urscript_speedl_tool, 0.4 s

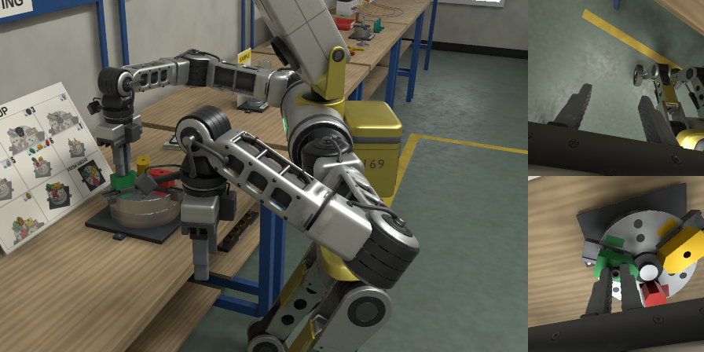R -317 583 1261, 0 100 -1, 39 1 92, 12. L -77 504 767, 0 100 0, 10 0 100, 62. Base. Camera 725, 1 43 90, 100 -2 0

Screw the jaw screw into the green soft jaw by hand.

speedl(in_tool([-0.001, -0.001, 0.000, 0.00, 0.00, 2.07]), a=5) # right
rq_move(255) # right
speedl(in_tool([0.000, 0.000, 0.000, 0.00, 0.00, 0.00]), a=5) # left
rq_move(112) # left
set_base([0.000, 0.000, 0.000])
